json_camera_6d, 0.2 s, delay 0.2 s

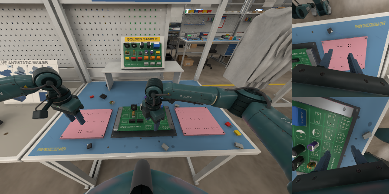R 30 129 486, 0 77 64, 50 55 -67, 62. L -310 105 439, 0 78 62, -95 -19 24, 47. Base. Camera 480, 0 -78 -63
{"right": {"position": [0.030, 0.129, 0.486], "rotation": [0.867, -0.318, 0.383, 0.498, 0.553, -0.668], "gripper": 0.062}, "left": {"position": [-0.310, 0.105, 0.439], "rotation": [-0.305, 0.596, -0.743, -0.952, -0.189, 0.240], "gripper": 0.047}, "base": [0.000, 0.000, 0.000]}

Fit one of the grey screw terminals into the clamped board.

{"right": {"position": [0.089, 0.193, 0.438], "rotation": [0.700, -0.450, 0.555, 0.715, 0.437, -0.546], "gripper": 0.062}, "left": {"position": [-0.310, 0.105, 0.439], "rotation": [-0.305, 0.596, -0.743, -0.952, -0.190, 0.239], "gripper": 0.047}, "base": [0.000, 0.000, 0.000]}
